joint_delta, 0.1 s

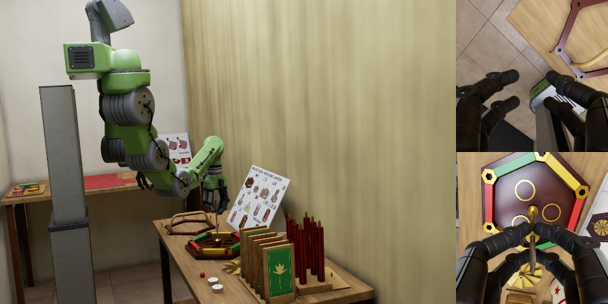R joints -46 24 11 77 122 146 153, 423 158 161, 0 0 -100, 97 26 0, 1, tips 19 -7 145, 18 9 145, -18 5 145, -18 -5 145. L joints 70 -17 79 45 128 137 -167, 222 593 200, -1 -1 -100, 71 -71 0, 30, tips 18 23 147, 18 -23 147, -18 -23 147, -18 23 147. Torso joints 759. Base. Camera -53 -1528 642, 30 94 -14, 95 -31 -6

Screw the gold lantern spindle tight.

R501496499506487510540499t499509496i500485493m500484492r500516491 L500497502501499501500501t500500500i500500500m500500500r500500500 B500500500
